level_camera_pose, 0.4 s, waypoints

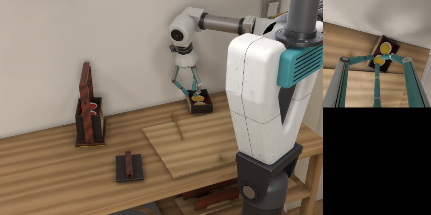R 105 800 1513, 15 96 24, 98 -17 6, 23, tips 0 -18 199, 15 9 199, -16 9 199. Base. Camera 878, -1 50 87, 100 1 0
R526700628515596524598483506023t500500500i500500500m500500500 B500500500

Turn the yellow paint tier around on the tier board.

R525712628513598515599486508024i499499500
